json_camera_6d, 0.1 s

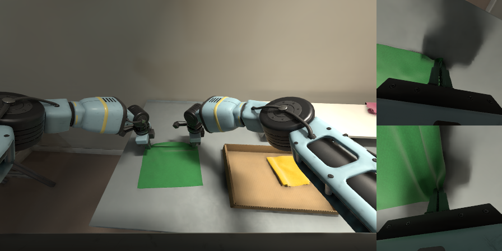R 29 100 689, 0 69 72, -6 -72 69, 2. L -203 106 683, 0 70 72, -6 -72 69, 4. Base. Head 0 46. Camera 576, 0 -70 -72
{"right": {"position": [0.029, 0.100, 0.689], "rotation": [-0.998, 0.044, -0.040, -0.059, -0.718, 0.693], "gripper": 0.002}, "left": {"position": [-0.203, 0.106, 0.683], "rotation": [-0.998, 0.045, -0.042, -0.061, -0.718, 0.694], "gripper": 0.004}, "base": [0.000, 0.000, 0.000], "head": [-0.001, 0.798]}

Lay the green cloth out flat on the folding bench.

{"right": {"position": [0.030, 0.102, 0.690], "rotation": [-0.998, 0.045, -0.038, -0.059, -0.716, 0.695], "gripper": 0.000}, "left": {"position": [-0.204, 0.110, 0.685], "rotation": [-0.998, 0.044, -0.043, -0.061, -0.715, 0.697], "gripper": 0.006}, "base": [0.000, 0.000, 0.000], "head": [-0.001, 0.798]}
